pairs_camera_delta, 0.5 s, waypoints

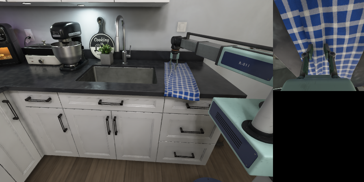R 331 -213 1148, 2 86 51, 96 12 -25, 35. Base. Camera 1314, 1 -87 -50

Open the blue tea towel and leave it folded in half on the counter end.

position x=-4 y=+1 z=+2 rotation rx=+0.0 ry=+0.0 rz=-0.1 grip=-10 | base forward=+0 left=+0 turn_left=+0.0
